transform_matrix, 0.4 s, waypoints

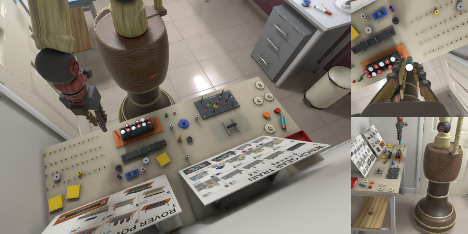R 414 -344 179, 0 -1 -100, -56 -83 1, 16. Base. Camera 812 -298 774, -38 29 -88, 57 82 2
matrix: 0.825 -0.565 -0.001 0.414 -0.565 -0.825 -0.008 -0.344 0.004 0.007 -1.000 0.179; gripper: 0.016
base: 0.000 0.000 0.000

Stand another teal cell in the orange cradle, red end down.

matrix: 0.964 -0.267 0.003 0.427 -0.267 -0.964 -0.002 -0.247 0.004 0.001 -1.000 0.164; gripper: 0.000
